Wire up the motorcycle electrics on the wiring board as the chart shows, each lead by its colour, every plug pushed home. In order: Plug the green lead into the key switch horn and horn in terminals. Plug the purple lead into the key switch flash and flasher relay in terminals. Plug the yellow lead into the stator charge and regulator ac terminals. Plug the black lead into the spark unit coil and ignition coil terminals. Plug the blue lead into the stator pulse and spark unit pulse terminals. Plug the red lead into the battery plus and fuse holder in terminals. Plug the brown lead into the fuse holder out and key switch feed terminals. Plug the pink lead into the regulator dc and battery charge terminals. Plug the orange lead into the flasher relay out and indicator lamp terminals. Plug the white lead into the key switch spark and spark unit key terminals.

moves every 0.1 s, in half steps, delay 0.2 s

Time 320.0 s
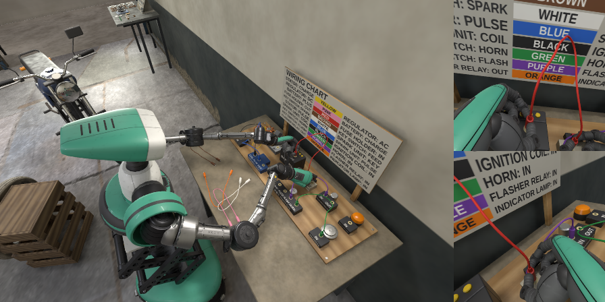C546 R578729430540570559583499444000t517535606i519556608m507545563r490543556l478542551e495700342 L566715450553572456431506428002t519466607i518444608m506455563r490457556l478459551e441693470

R497526495
R499528498
R497526497
hold
hold
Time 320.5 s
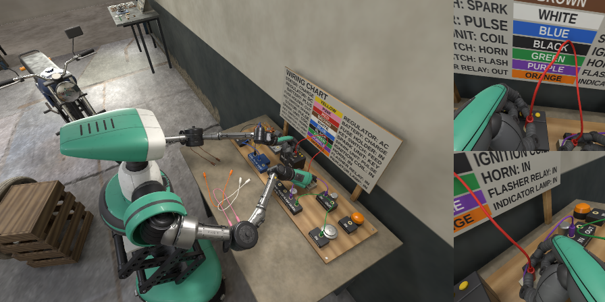C546 R578731430541570559583499444000t518535605i519556608m507545563r490543556l478542551e494700342 L566715450553572456431506428002t518466607i518444608m506455563r490457556l478459551e441693470

hold
L502504499
L502508499
L502512499
L500516500
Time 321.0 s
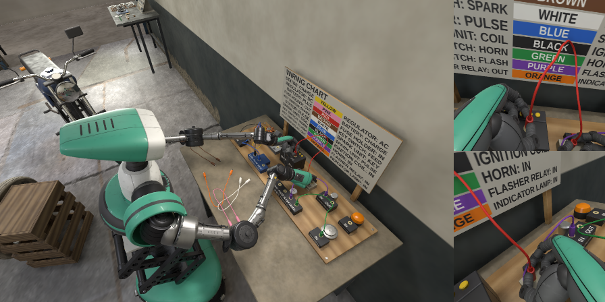C546 R578731430541570559583499444000t518535605i519556608m507545563r490543556l478542551e494700342 L566715450553572456431506428002t518466607i518444608m506455563r490457556l478459551e441693470

L500518500
L500522500
L500524500
L500528500
L500526500
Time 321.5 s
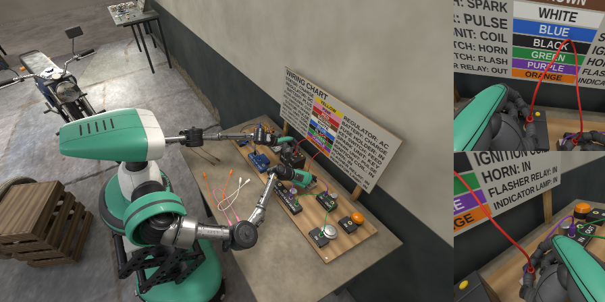C546 R578731430541570559583499444000t518535605i519556608m507545563r490543556l478542551e494700342 L567716450554572456431507428002t518466606i519444608m506455563r490457556l478459551e440694470

L500524500
hold
hold
R497516495t501517492i503483489m500500501r500499501 L500516500t499491495i502511494
R497508495t500509496i501492494m500499505r500498503l501498502 L502508501t500500501i500501500
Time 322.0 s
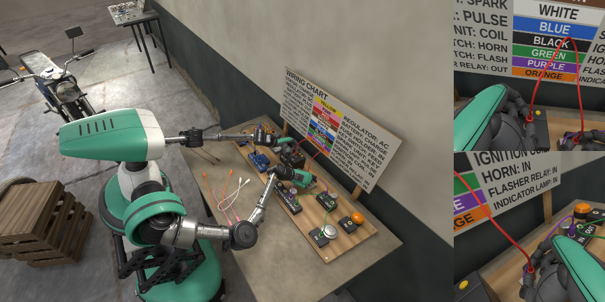C546 R578731430541570559583499444000t518535605i519556608m507545563r490543556l478542551e494700343 L567717450554572455431507428002t518466606i519443608m506455563r490457556l478459551e440695470

R497502495t499499500i499503498m499501507r500499505l500499504 L502500499t500501500i500499500
R496496493t500495501i499507499m499501508r500499505l500499505 L500494500t500502500i500498500e500492508
R492490485t500495502i499507500m500500506l500499504 L488488507t500503500i500498500e490496520
R485480477501500498500t499496501m500499504r500500502l500500502 L477480515501500498500t500503500i500498500
R476462475t500499500i500501500m500499502r500500502l500500502e503488459 L465464513t499507501i499491500m500501504r500501504l500500502
